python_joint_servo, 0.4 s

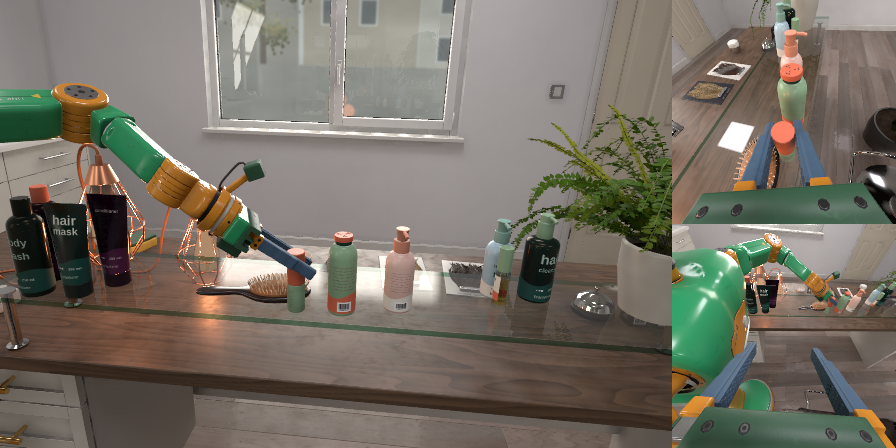R joints 47 68 10 133 -40 86 -8, 219 -94 291, 9 83 -56, 99 -11 0, 80. L joints 96 61 -119 93 31 -45 -93, 536 350 73, 75 26 -60, 32 -95 -1, 27. Torso joints 831. Camera 639 -269 354, -9 94 -32, 99 10 3
right.servo_j([0.829, 1.189, 0.176, 2.328, -0.702, 1.499, -0.142])
right.gripper.move(0.080)
left.servo_j([1.681, 1.071, -2.078, 1.629, 0.547, -0.781, -1.630])
left.gripper.move(0.027)
torso.move(0.831)

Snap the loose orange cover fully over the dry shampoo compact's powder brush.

right.servo_j([0.853, 1.189, 0.132, 2.317, -0.714, 1.493, -0.151])
left.servo_j([1.629, 1.032, -2.078, 1.556, 0.528, -0.737, -1.602])
left.gripper.move(0.000)
